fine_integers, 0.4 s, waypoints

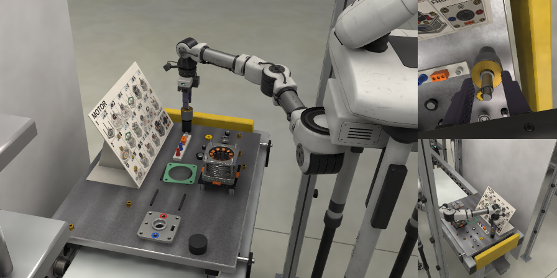R 670 -518 130, 0 0 -100, -9 -100 0, 36. Base. Camera 451 971 965, 7 -83 -56, -99 -11 3
67043,-51763,12975,31372,-1482,-12,3641,0,0,0

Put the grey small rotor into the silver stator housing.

67120,-51826,12775,31374,-1494,8,41,12,0,1
